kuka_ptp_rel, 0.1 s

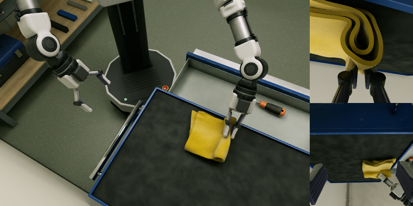R joints 142 8 95 40 -33 -86, 660 -211 1116, 37 41 -83, -74 67 0, 96. L joints 104 1 38 47 -39 -64, 864 164 1015, 55 -45 -71, 56 82 -9, 9. Torso joints 700. Camera 1087 -117 1766, -47 9 -88, 28 96 -5

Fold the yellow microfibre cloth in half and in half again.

L: PTP_REL {A1 -0.10, A2 0.12, A3 -0.21, A4 -0.08, A5 -0.15, A6 0.02}
L: GRIP(5.1)
